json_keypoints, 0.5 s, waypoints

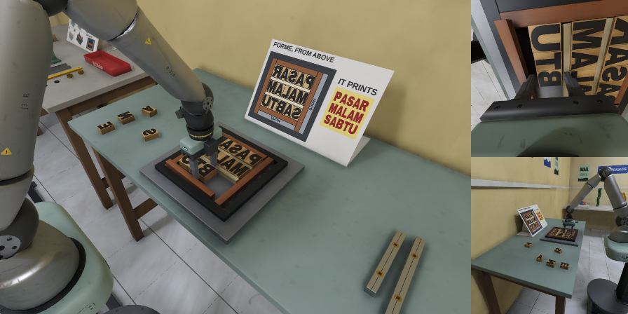R 473 -16 50, 0 0 -100, 100 0 0, 60. Base. Camera 112 -468 587, 56 51 -66, 67 -74 -1
{"arm": {"points": [473.4, -16.2, 169.8, 433.5, -16.2, 49.8, 513.3, -16.6, 49.8]}, "base": [0.0, 0.0, 0.000]}

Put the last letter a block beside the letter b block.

{"arm": {"points": [474.7, -16.2, 185.0, 437.8, -15.5, 65.2, 510.5, -16.0, 64.8]}, "base": [0.0, -0.6, 0.000]}
